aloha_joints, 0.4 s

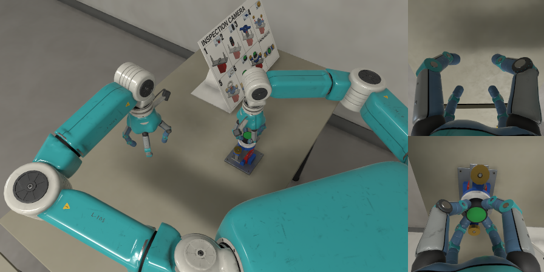R joints 88 23 -67 87 88 -96 85, 437 -4 125, 0 -1 -100, 100 -7 0, 27, tips 0 -19 123, 20 0 123, 0 21 123, -20 0 123. L joints 84 73 -60 108 -76 100 -44, 433 298 220, 0 0 -100, -15 -99 0, 67, tips 0 40 123, 40 0 123, 0 -41 124, -40 0 123. Torso joints 404. Camera -109 305 897, 60 -18 -78, -29 -96 0
[1.472, 1.283, -1.051, 1.883, -1.331, 1.738, -0.761, 0.53, 0.000, 0.040, 0.123, 0.040, 0.000, 0.123, 0.000, -0.041, 0.124, -0.040, 0.000, 0.123, 1.542, 0.403, -1.162, 1.519, 1.532, -1.678, 1.481, 0.21, 0.000, -0.019, 0.123, 0.020, 0.000, 0.123, 0.000, 0.021, 0.123, -0.020, 0.000, 0.123, 0.404]

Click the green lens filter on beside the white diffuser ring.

[1.472, 1.282, -1.051, 1.882, -1.332, 1.738, -0.762, 0.54, 0.000, 0.040, 0.123, 0.041, 0.000, 0.124, 0.000, -0.041, 0.124, -0.040, 0.000, 0.123, 1.539, 0.403, -1.161, 1.520, 1.525, -1.676, 1.543, 0.10, 0.000, -0.005, 0.116, 0.001, -0.002, 0.113, 0.002, 0.002, 0.114, -0.002, -0.002, 0.115, 0.404]
